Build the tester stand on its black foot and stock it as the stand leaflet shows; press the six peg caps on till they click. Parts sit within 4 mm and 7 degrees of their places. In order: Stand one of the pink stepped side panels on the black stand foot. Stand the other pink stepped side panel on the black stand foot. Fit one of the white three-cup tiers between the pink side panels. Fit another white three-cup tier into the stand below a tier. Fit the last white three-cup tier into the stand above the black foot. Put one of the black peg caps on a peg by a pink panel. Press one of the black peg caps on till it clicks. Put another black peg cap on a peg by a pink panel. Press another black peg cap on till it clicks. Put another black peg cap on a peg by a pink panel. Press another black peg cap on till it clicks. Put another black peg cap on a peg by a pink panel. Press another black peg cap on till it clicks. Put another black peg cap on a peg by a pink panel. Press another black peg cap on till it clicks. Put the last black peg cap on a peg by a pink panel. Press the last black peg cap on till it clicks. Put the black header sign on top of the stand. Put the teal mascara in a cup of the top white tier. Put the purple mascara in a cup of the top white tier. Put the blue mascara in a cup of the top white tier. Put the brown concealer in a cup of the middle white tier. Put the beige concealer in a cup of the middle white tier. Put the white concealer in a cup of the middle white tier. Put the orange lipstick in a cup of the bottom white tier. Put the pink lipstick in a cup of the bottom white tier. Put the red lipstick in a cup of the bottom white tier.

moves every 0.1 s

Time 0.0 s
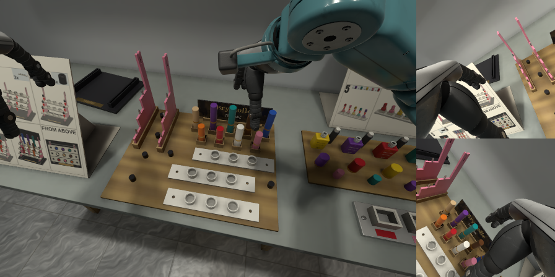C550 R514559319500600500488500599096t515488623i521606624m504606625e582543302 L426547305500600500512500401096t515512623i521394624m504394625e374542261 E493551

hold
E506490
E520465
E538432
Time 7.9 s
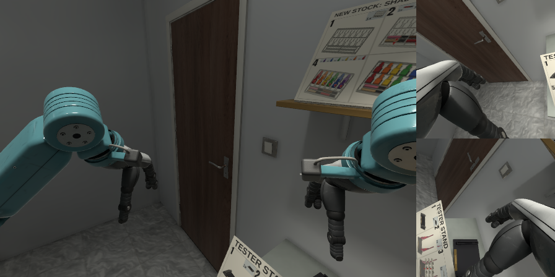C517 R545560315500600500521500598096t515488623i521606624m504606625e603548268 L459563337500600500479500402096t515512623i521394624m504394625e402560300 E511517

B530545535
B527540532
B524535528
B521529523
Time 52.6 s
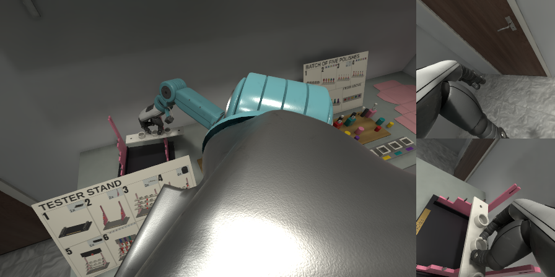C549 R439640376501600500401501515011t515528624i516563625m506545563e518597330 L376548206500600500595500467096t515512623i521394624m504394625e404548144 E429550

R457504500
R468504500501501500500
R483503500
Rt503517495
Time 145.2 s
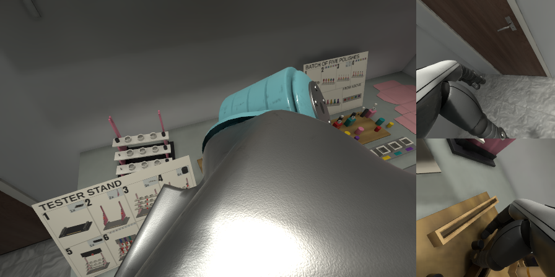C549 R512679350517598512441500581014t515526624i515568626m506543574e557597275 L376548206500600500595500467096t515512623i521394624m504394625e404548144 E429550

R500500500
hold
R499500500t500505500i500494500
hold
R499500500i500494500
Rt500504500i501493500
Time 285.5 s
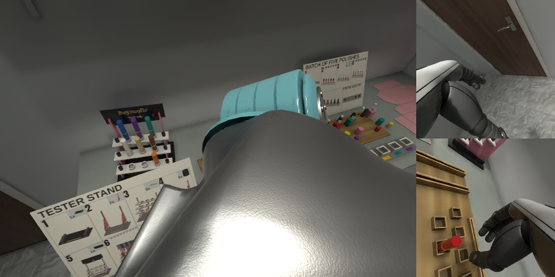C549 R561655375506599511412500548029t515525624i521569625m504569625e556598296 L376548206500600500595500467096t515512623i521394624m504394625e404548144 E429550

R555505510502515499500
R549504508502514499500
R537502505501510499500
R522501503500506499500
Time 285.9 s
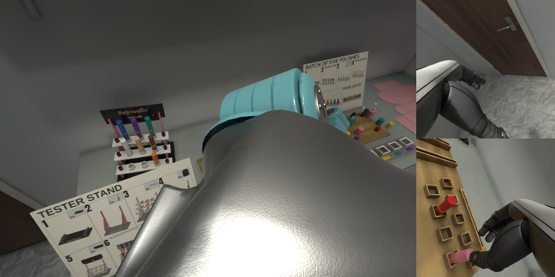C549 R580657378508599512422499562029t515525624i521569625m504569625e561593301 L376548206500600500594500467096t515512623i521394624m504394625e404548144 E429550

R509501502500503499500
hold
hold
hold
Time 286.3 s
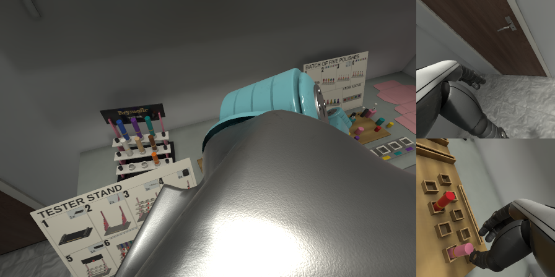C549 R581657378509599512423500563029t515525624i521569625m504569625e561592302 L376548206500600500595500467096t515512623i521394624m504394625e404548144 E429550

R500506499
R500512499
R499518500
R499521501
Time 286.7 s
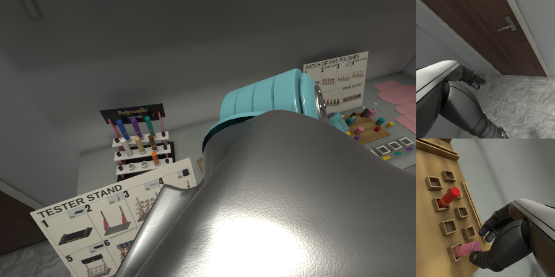C549 R581663378509599512423500563029t515525624i521569625m504569625e560592304 L376548206500600500595500467096t515512623i521394624m504394625e404548144 E429550

R500519501
R501514500
R501507500
hold
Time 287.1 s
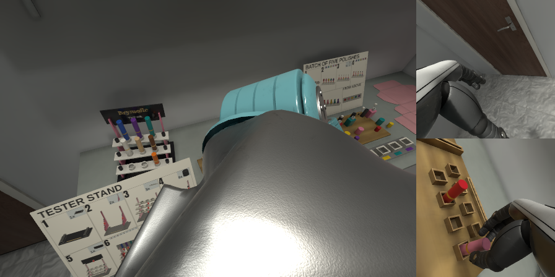C549 R581668378509599512423500563029t515525624i521569625m504569625e559592308 L376548206500600500595500467096t515512623i521394624m504394625e404548144 E429550

R500500500
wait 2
Rt500506500i500496500m500495500
hold
Rt500506500i500496500m500495500
Rt500505500i500496500m500495500
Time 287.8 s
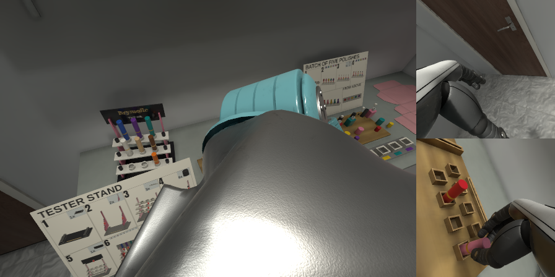C549 R581668378509599512423500563018t516531624i521565625m504564625e559592308 L376548206500600500595500467096t515512623i521394624m504394625e404548144 E429550

Ri500496500m500495500
Rt499504500i500496500m500495500
Rt499499500i500495500m500499500
Rt500505498i500499499m500499499
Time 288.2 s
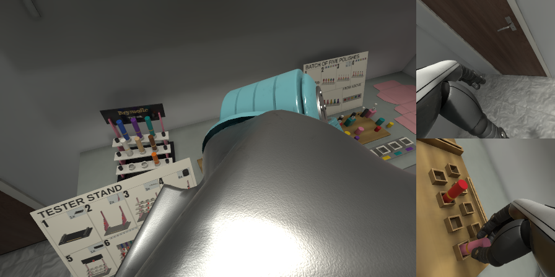C549 R581668378509599512423500563015t515531625i521561626m504560626e559592308 L376548206500600500595500467096t515512623i521394624m504394625e404548144 E429550

Rt501511496i499496498m500497498
Rt502518494i499493497m501495497
Ri499491497m501494498
Rt501514496
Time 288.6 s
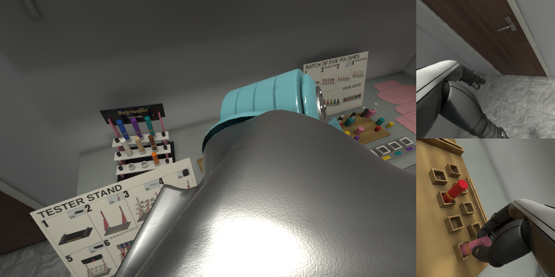C549 R581668378509599512423500563012t516534624i521562625m504561625e559592308 L376548206500600500595500467096t515512623i521394624m504394625e404548144 E429550

Rm500494498
hold
hold
R500492500
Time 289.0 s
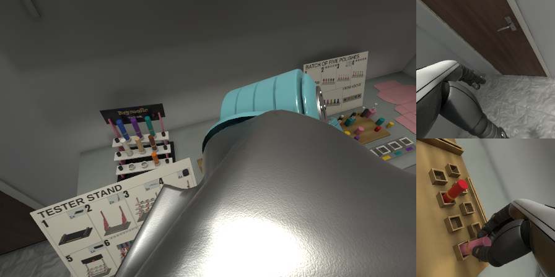C549 R581667378509599512423500563012t516534624i521562625m504560626e559592308 L376548206500600500595500467096t515512623i521394624m504394625e404548144 E429550

R500484499
R501475496
R501468493
R504465486e506502473
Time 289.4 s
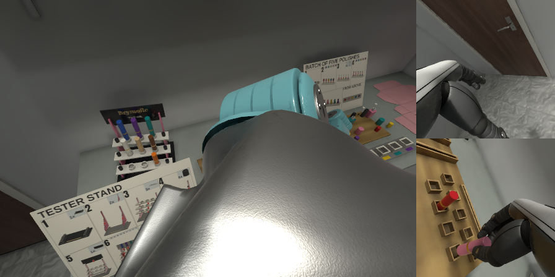C549 R581656376510599512423500563012t516534624i521562625m504560626e561592301 L376548206500600500595500467096t515512623i521394624m504394625e404548144 E429550

R503465479500499500500
R488469477500495500500
R469474479500490500500
R455484483500486501500
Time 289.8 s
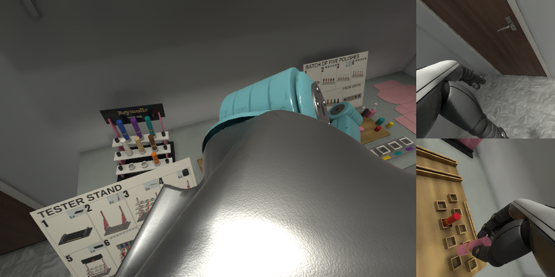C549 R574643367510599513417501556012t516534624i521562625m504560626e562594288 L376548206500600500595500467096t515512623i521394624m504394625e404548144 E429550

R448492487500484501500
R444499489500483501500
R443502491499483501500
R443502493499482502500e486510500
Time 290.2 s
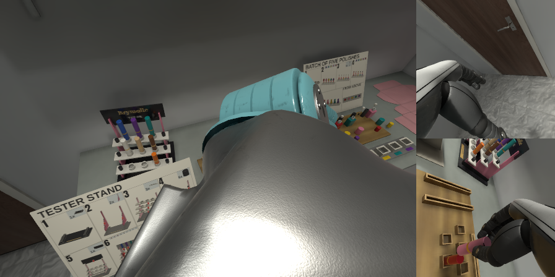C549 R551643363506599514406501535012t516534624i521562625m504560626e558597282 L376548206500600500595500467096t515512623i521394624m504394625e404548144 E429550

R443500494500481501500
R444501493500481501500
R445502492499481501500
R445501492499481501500
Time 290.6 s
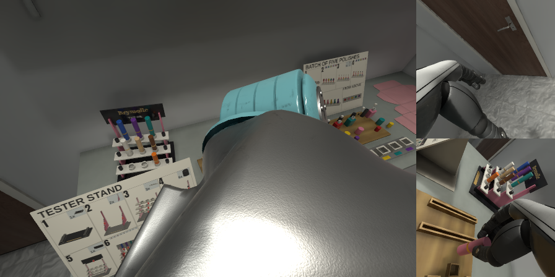C549 R527643360501599515400500507012t516534624i521562625m504560626e553601284 L376548206500600500595500467096t515512623i521394624m504394625e404548144 E429550

R444500492500481501500e486508512
R443499493500481501500e484508515
R442498494500481501500e483507519
R443499493500481501500e490503523
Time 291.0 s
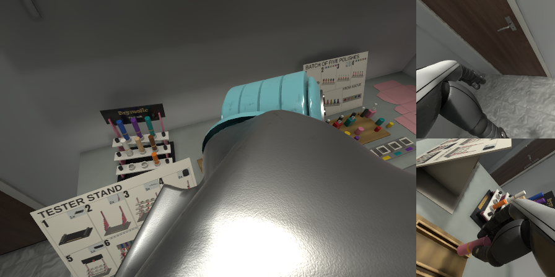C549 R502643357496599514402499480012t516534624i521562625m504560626e547604291 L376548206500600500595500467096t515512623i521394624m504394625e404548144 E429550

R444502490499481501500e493500525
R444502489499481501500
R442501491500482501500
R442501492500482501500
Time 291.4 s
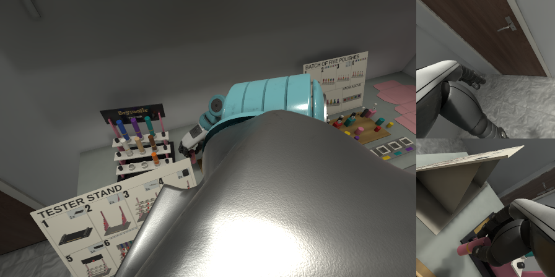C549 R478644353492599513411499454012t516534624i521561625m504560626e541605302 L376548206500600500595500467096t515512623i521394624m504394625e404548144 E429550

R443500493500482501500
R443500493500482501500
R443501494500482501500e457500527
R444502496500483501500e453498525
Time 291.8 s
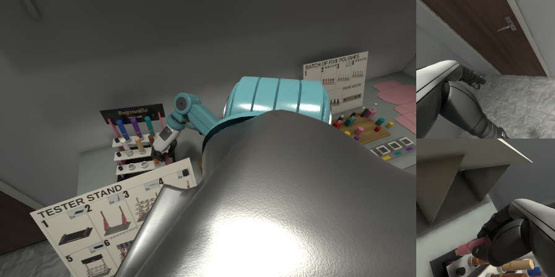C549 R451644350488599509429498430012t516534624i521561625m504560626e521605316 L376548206500600500595500467096t515512623i521394624m504394625e404548144 E429550

R446504498500484500500e452494524
R448507506500485500500t499513496m501493497e449489525
R452510513500487501500e448484524
R466510516500492501500
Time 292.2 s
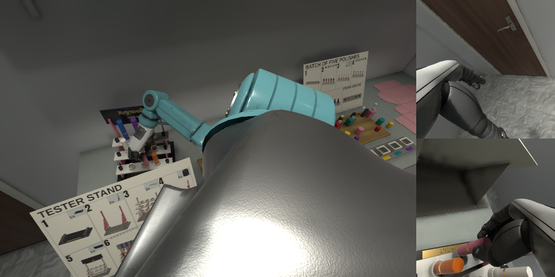C549 R432648354487599506443498418012t515534624i521561625m504560626e501599326 L376548206500600500595500467096t515512623i521394624m504394625e404548144 E429550

R483508516500496501500
R495505510
hold
hold
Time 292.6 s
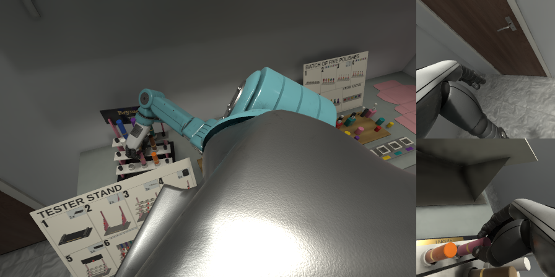C549 R430649357486599506444497417012t515534624i521561625m504560626e498597328 L376548206500600500595500467096t515512623i521394624m504394625e404548144 E429550

hold
R500503500
R500506500499501500500
R500506500
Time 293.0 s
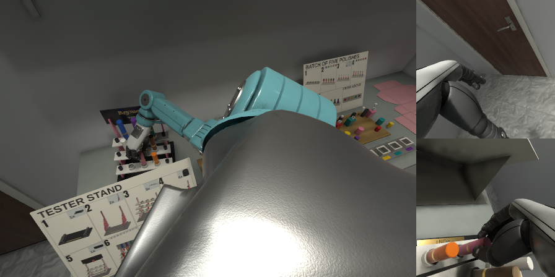C549 R430651357486599506443497418012t515534624i521561625m504560626e498597328 L376548206500600500595500467096t515512623i521394624m504394625e404548144 E429550

R500506500
R500507500
R500509500
R499508500
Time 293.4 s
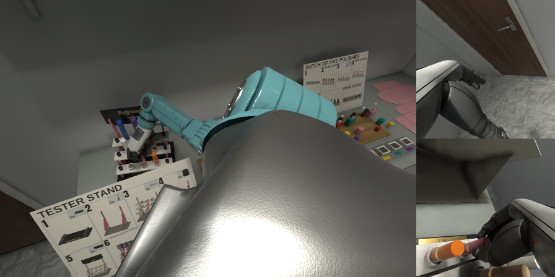C549 R430654357486599506443497418012t515534624i521561625m504560625e497597328 L376548206500600500595500467096t515512623i521394624m504394625e404548144 E429550

R499506500
hold
hold
hold
Rt500507498i500496499m500497498
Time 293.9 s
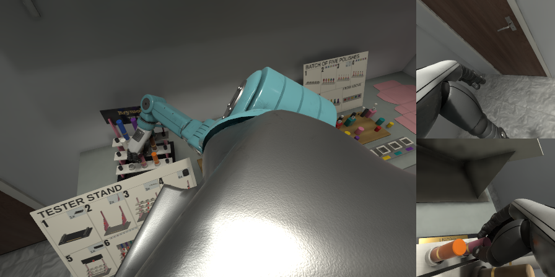C549 R430655357486599506443497418012t515534624i521561625m504560625e496597328 L376548206500600500595500467096t515512623i521394624m504394625e404548144 E429550

Rt500501500i500499500m500499500
Rt500499500i500501500m500501500
Rt500498500i500502500m500502500
Rt500498500i500502500m500502500
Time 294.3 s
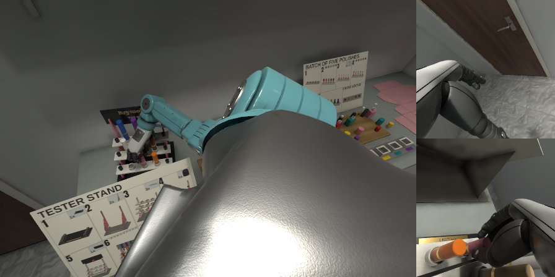C549 R430655357486599506443497418016t515531624i521563625m504562626e496597328 L376548206500600500595500467096t515512623i521394624m504394625e404548144 E429550

Rt500498500i500503500m500503500
Rt500494500i500507500m500507500
Ri500505500m500506500
hold
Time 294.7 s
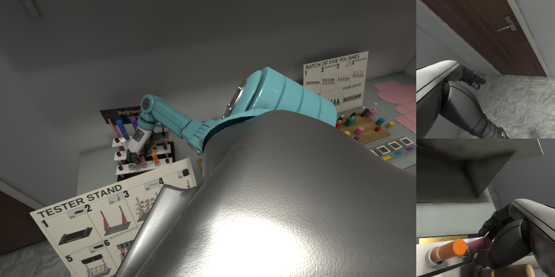C549 R430655357486599506443497418027t515526624i521569625m504569626e496597328 L376548206500600500595500467096t515512623i521394624m504394625e404548144 E429550

Rt500498500
R500496500
R500489500
R502481500
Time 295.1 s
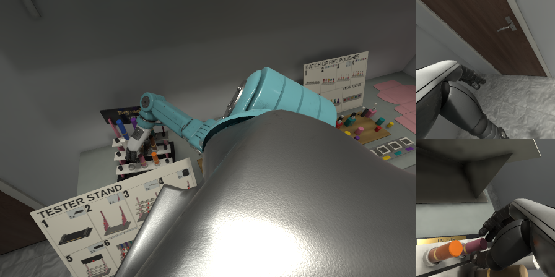C549 R430651357486599506443497418029t515525624i521569625m504569626e498597328 L376548206500600500595500467096t515512623i521394624m504394625e404548144 E429550

R505473500
R513471502500502500500
R524476503499505500500
R535486503499507500500
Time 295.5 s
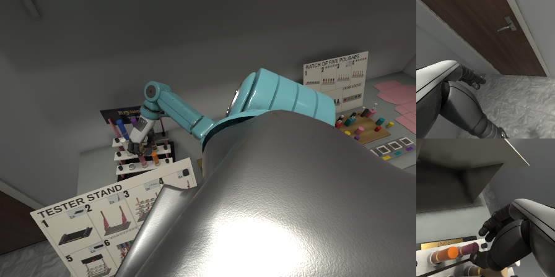C549 R437641358486599506439497421029t515525624i521569625m504569626e504598328 L376548206500600500595500467096t515512623i521394624m504394625e404548144 E429550

R542494503499508499500
R547501504499509499500e537508488
R550506505499509499500e537507485
R552509506499510499500
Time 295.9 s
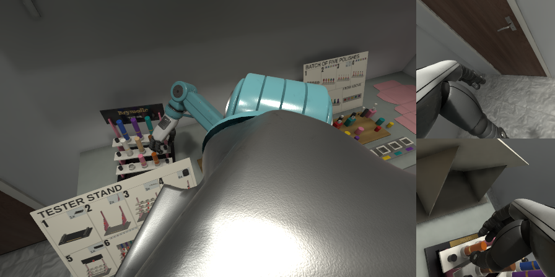C549 R457642359488599507429496430029t515525624i521569625m504569626e520601323 L376548206500600500595500467096t515512623i521394624m504394625e404548144 E429550

R553507506499511498500
R553506505498511498500
R554507506499510499500
R554508506499510499500
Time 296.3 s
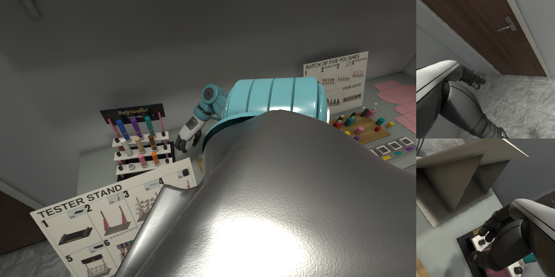C549 R480645362491599507419496442029t515525624i521569625m504569626e536602316 L376548206500600500595500467096t515512623i521394624m504394625e404548144 E429550

R552508506499511499500e525498483
R552509505499511498500e522497483
R554510504499511498500e522496484
R554510503499511498500
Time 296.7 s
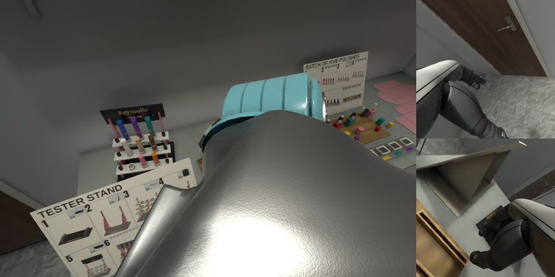C549 R503649364493600506410497456029t515525624i521569625m504569626e546600309 L376548206500600500595500467096t515512623i521394624m504394625e404548144 E429550

R553511504499510499500
R552510505499510499500
R552509505499511498500
R553508505499511498500
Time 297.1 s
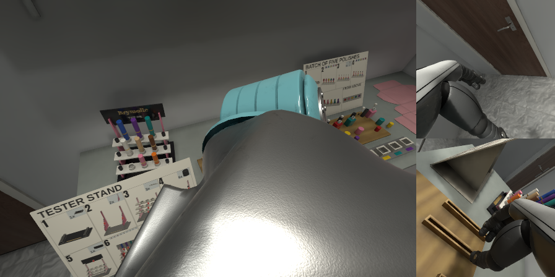C549 R525653365496600506405498470029t515525624i521569625m504569626e554597305 L376548206500600500595500467096t515512623i521394624m504394625e404548144 E429550

R554508506500510498500
R555508506500510498500
R554510506499511499500
R547510505499509499500
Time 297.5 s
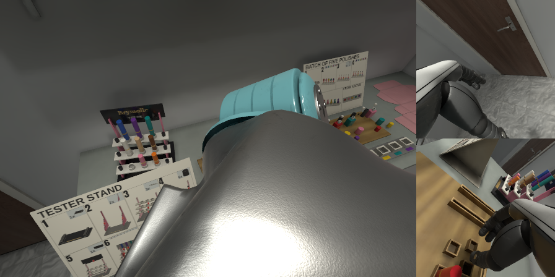C549 R550657368498600505401498486029t515525624i521569625m504569626e560591307 L376548206500600500594500467096t515512623i521394624m504394625e404548144 E429550

R535507504500507499500
R521504502500504498500
R509501501
hold
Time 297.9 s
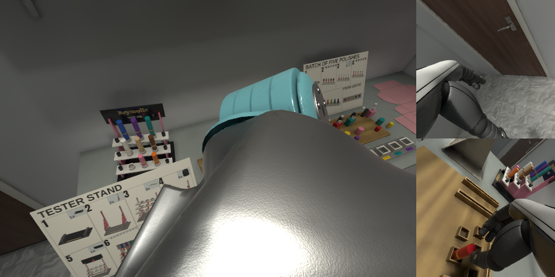C549 R556658369499600505401500490029t515525624i521569625m504569626e561590309 L376548206500600500595500467096t515512623i521394624m504394625e404548144 E429550

hold
hold
R500506500
R500511501
R500517502
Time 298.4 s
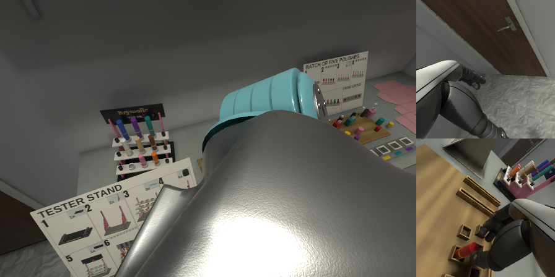C549 R556660369499600505401500490029t515525624i521569625m504569626e560590310 L376548206500600500595500467096t515512623i521394624m504394625e404548144 E429550

R499520501
R500518500501501500500
R500512500
R501506500
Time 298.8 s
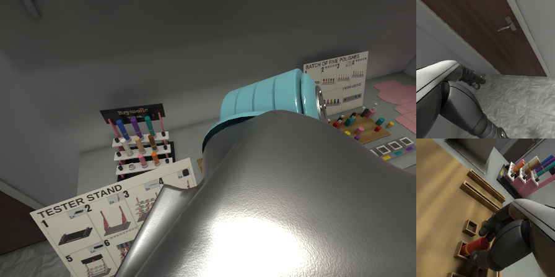C549 R556668369499600506400500491029t515525624i521569625m504569626e558591313 L376548206500600500595500467096t515512623i521394624m504394625e404548144 E429550

hold
hold
hold
Rt500506500i500496500m500494499
hold
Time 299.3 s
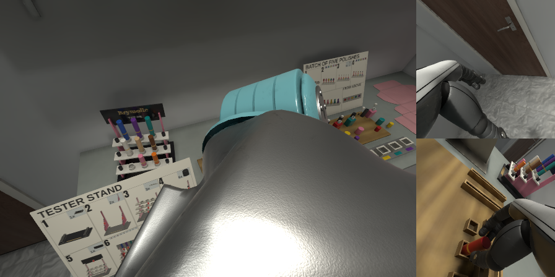C549 R556668369499600506400500491027t515526624i521568625m504568626e558591313 L376548206500600500595500467096t515512623i521394624m504394625e404548144 E429550

Ri500496500m500494500
Rt500505500i500496500m500495500
Rt500504500i500496500m500495500
Rt500504500i500496500m500495500
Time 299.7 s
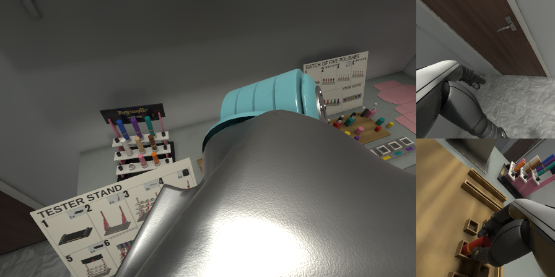C549 R556668369499600506400500491015t515532625i521563625m504561625e558591313 L376548206500600500595500467096t515512623i521394624m504394625e404548144 E429550

Rt500501500i499500500m500499500
Rt501507498i500497499m500499499
Rt501514496i500494498m500497498
Rt501517494i500490497m501495498
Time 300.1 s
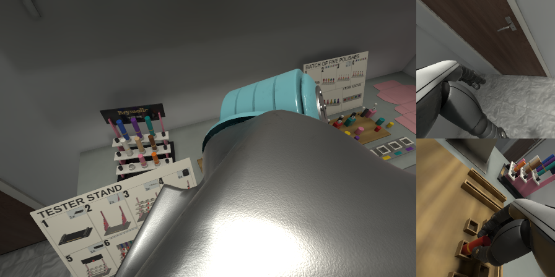C549 R556668369499600506400500491013t515534625i521563625m504560625e558591313 L376548206500600500595500467096t515512623i521394624m504394625e404548144 E429550

Rt501515495
Rt501515495i499489497m501494498
hold
hold
hold
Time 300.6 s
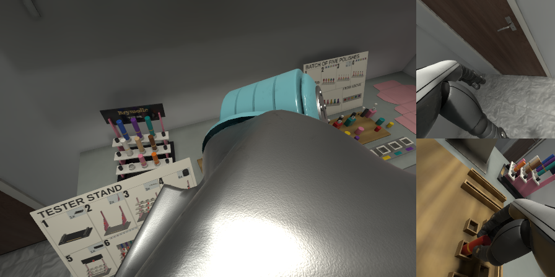C549 R556668369499600506400500491011t515535624i521562626m504560625e558591313 L376548206500600500595500467096t515512623i521394624m504394625e404548144 E429550

R500492501
R500483500
R499474499
R497470499500499500500
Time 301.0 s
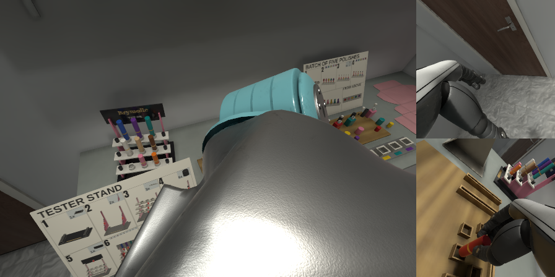C549 R556660369500600506400500490011t515535624i521562626m504560625e560590310 L376548206500600500595500467096t515512623i521394624m504394625e404548144 E429550

R489469499500498500500
R480472498499497500500
R470475495499496500500e498506488
R463477493500496501500
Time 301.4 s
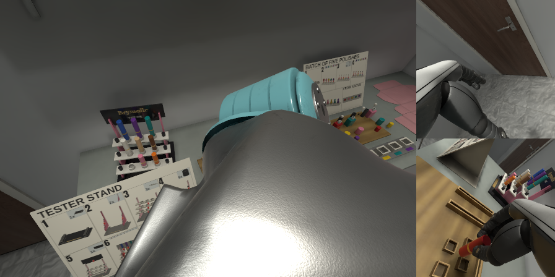C549 R546648367500600505401501486011t515535624i521562626m504560625e562591304 L376548206500600500595500467096t515512623i521394624m504394625e404548144 E429550

R457481491500495501500
R453484489499494501500
R449487490499493501500
R447489491500493501500
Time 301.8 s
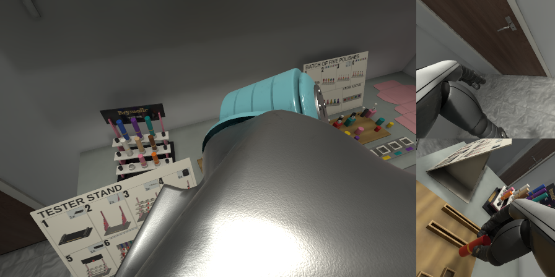C549 R526642363499600505403500477011t515535624i521562626m504560625e559595301 L376548206500600500595500467096t515512623i521394624m504394625e404548144 E429550

R446489491500493501500
R445488490499493501500
R445488491499493501500e480510511
R446489492500493501500e478510513
